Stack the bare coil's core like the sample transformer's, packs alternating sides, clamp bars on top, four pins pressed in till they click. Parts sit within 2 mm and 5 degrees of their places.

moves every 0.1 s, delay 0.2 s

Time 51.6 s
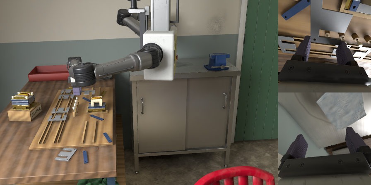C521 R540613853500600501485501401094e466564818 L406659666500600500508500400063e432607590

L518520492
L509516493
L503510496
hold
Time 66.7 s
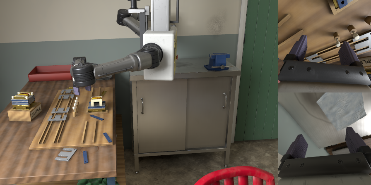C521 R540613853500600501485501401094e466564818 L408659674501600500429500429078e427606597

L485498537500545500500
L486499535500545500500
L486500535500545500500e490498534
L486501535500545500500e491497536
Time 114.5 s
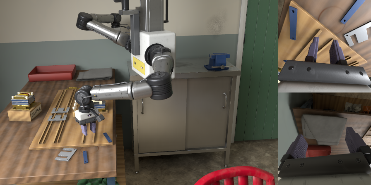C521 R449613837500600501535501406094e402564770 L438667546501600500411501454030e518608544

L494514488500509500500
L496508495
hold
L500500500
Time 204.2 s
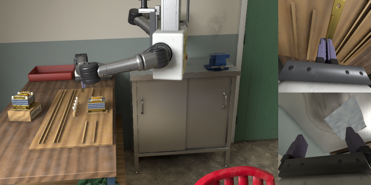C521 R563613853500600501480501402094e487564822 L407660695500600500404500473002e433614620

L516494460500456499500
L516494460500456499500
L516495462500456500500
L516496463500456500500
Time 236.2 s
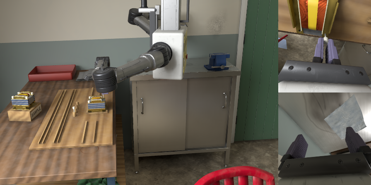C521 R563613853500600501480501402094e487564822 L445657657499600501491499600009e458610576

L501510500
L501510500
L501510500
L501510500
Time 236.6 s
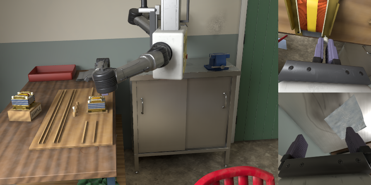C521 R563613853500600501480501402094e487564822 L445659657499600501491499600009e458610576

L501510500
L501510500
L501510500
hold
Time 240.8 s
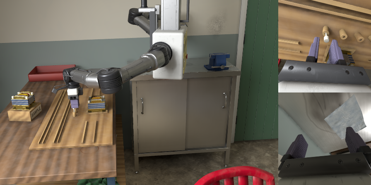C521 R563613853500600501480501402094e487564822 L407665626502600498490502599026e464609570

L500500500
L500500500500500500473
hold
L500500500
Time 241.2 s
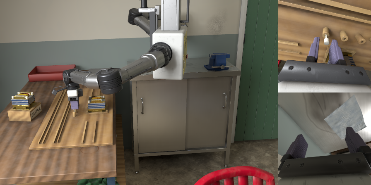C521 R563613853500600501480501402094e487564822 L407666626502600498490502599026e464609570

hold
hold
hold
hold
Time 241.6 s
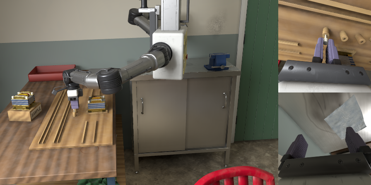C521 R563613853500600501480501402094e487564822 L407666626502600498490502599010e464609570

hold
L500492500
L500483500
L500475500
L502472501
L511470505
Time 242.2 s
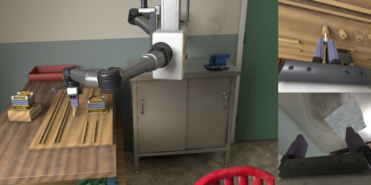C521 R563613853500600501480501402094e487564822 L407661626502600498490502599010e464608570

L522469509
L536472513501500500500
L546476515501500501500
L552482516
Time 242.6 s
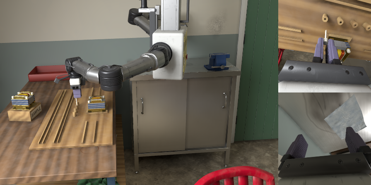C521 R563613853500600501480501402094e487564822 L413649629501600498490502599010e465605569

L554487516501500500500
L551494516
L545500515501500500500e507495494
L534506512e503497498
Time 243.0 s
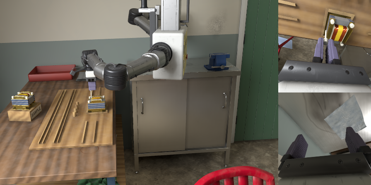C521 R563613853500600501480501402094e487564822 L436641637499600499490501600010e472602564

L523511508501500500500
L511515505
L504515502
L501510501
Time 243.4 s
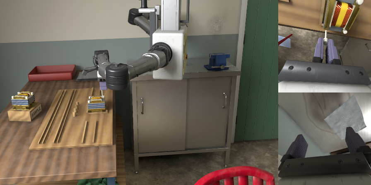C521 R563613853500600501480501402094e487564822 L447645640499600500490500600010e473602563

L500504500
hold
hold
L499501500
L499503501498500499500
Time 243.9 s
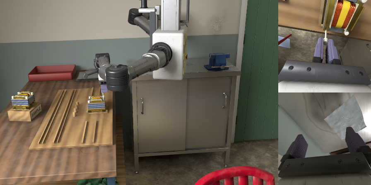C521 R563613853500600501480501402094e487564822 L447648641499600500490500600010e473603563

L499505501
L499505501
L499505500
L500505499
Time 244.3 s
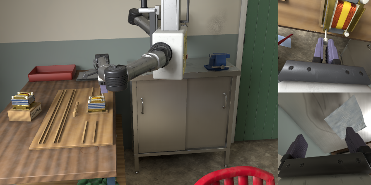C521 R563613853500600501480501402094e487564822 L446650641500600498490502600010e472604564

L500504499
L500504500
L499505500
L499506500
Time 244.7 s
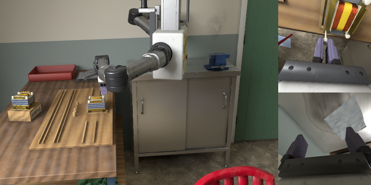C521 R563613853500600501480501402094e487564822 L446651641500600498490502600010e472605564

L500506499
L500506500
L500506500
L499506500
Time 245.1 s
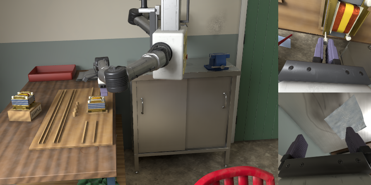C521 R563613853500600501480501402094e487564822 L446654641500600498490502600010e472605564

L499506500
L500507500
L500507500
L500507500
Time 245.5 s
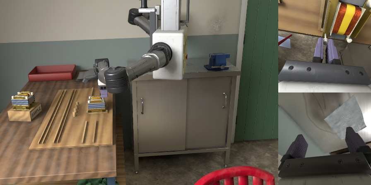C521 R563613853500600501480501402094e487564822 L446656641500600498490502600010e472606564

L500508499
L501509500
L501509500
L501509500
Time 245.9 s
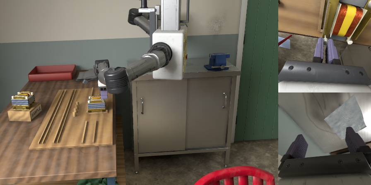C521 R563613853500600501480501402094e487564822 L446658641500600499490501600010e472607564

L501509500
L501510500
L501510500
L500500500500500500500
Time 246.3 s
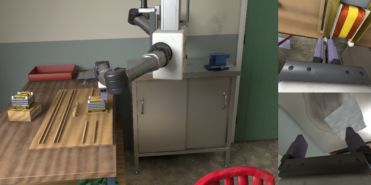C521 R563613853500600501480501402094e487564822 L446660641499600499490501600009e472608564

hold
hold
hold
hold
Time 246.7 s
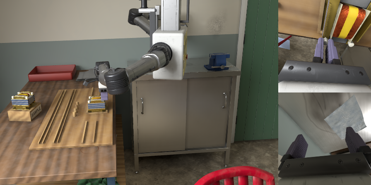C521 R563613853500600501480501402094e487564822 L446660641499600499490501600010e472608564

hold
L501500500499500499514
L501500500499500499508
hold
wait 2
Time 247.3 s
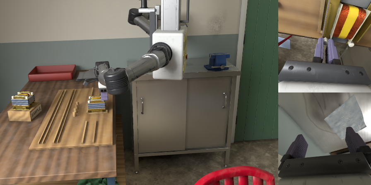C521 R563613853500600501480501402094e487564822 L446659641500600498490502599012e472608564

L500498501
L501496500501500500500
L502494500
L502494500502500500500
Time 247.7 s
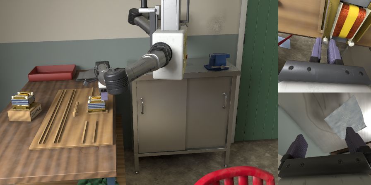C521 R563613853500600501480501402094e487564822 L446659641500600498490502600018e472607564

L501496499
L500498497
L500499495
L500499494
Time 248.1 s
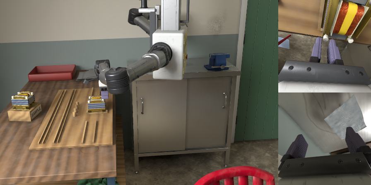C521 R563613853500600501480501402094e487564822 L447657640500600500490500600018e474607563

L500500494
L500501495
L500502497
L500504498
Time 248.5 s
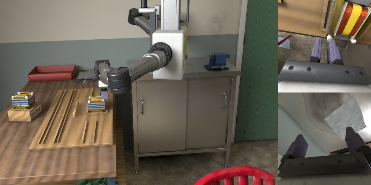C521 R563613853500600501480501402094e487564822 L447657638500600500490500600018e476606562

L501506499
L501506499
L501507500
L501509500
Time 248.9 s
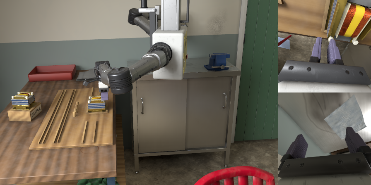C521 R563613853500600501480501402094e487564822 L447658637499600500490500600018e477606561

L501509500
L501509500
L501508500
L501507500
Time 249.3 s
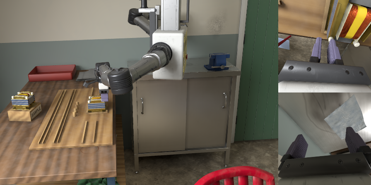C521 R563613853500600501480501402094e487564822 L447660637499600501490499600018e477607561

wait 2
L501504500499500500504
L501502500
L501501500499500499500
hold
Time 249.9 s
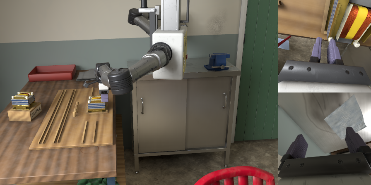C521 R563613853500600501480501402094e487564822 L447660637499600501490499600018e477607561

hold
L500501500
L500495500
L500488500
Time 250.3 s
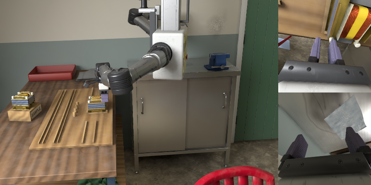C521 R563613853500600501480501402094e487564822 L447660637499600500490500600021e477607561

L499482501
L496480501
L489479503
L482476504
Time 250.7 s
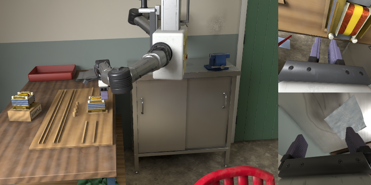C521 R563613853500600501480501402094e487564822 L447655637499600500490500600021e477606561

L477472506
L475468507
L475469507
L478472506e484489511
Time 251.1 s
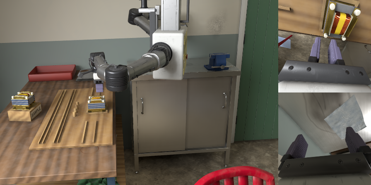C521 R563613853500600501480501402094e487564822 L439644639499600500490500600021e473604564

L483479505
L489485504
L495492502
hold
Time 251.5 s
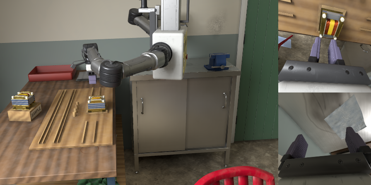C521 R563613853500600501480501402094e487564822 L431634641500600500490500600021e466600568

hold
hold
hold
hold
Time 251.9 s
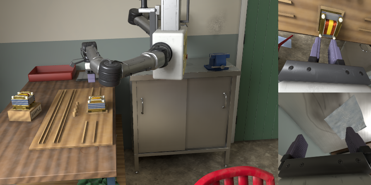C521 R563613853500600501480501402094e487564822 L430632642499600500490500600021e465599569

hold
hold
hold
hold
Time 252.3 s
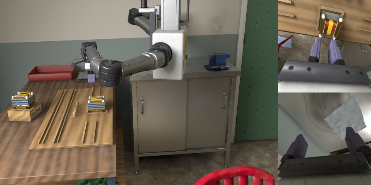C521 R563613853500600501480501402094e487564822 L430632642499600500490500600021e465599569

hold
hold
hold
hold
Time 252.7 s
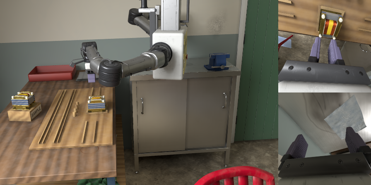C521 R563613853500600501480501402094e487564822 L430632642499600500490500600021e465599569

done
